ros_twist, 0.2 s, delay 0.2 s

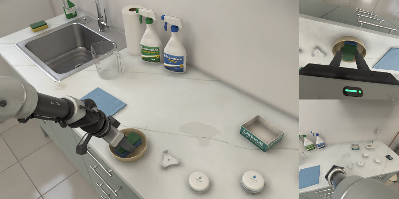R 508 211 27, 44 2 -90, -6 100 0, 46. Camera 203 -322 769, 47 58 -67, 74 -67 -7

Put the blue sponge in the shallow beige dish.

twist: {linear: {x: 0.000, y: 0.000, z: 0.000}, angular: {x: 0.00, y: 0.00, z: 0.00}}
gripper: {position: 0.069}
